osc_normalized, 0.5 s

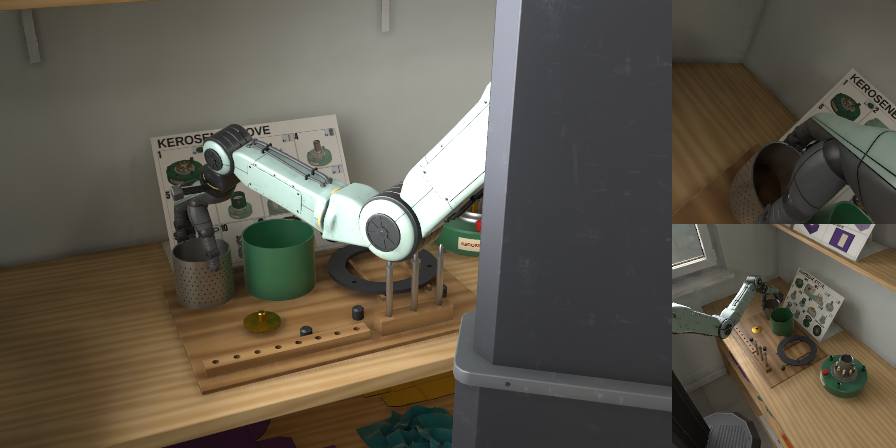R 373 660 108, 0 0 -100, 65 76 0, 104, tips 20 -6 149, 27 118 151, 5 117 150, -16 114 145. Base. Camera -787 89 721, 88 23 -41, 24 -97 -2

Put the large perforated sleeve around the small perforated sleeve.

[0.000, 0.003, 0.100, 0.000, 0.000, 0.000, -0.56, 0.000, 0.000, 0.000, 0.000, 0.000, 0.000, -0.001, -0.006, -0.001, 0.000, 0.000, 0.000, 0.000, 0.000, 0.000]
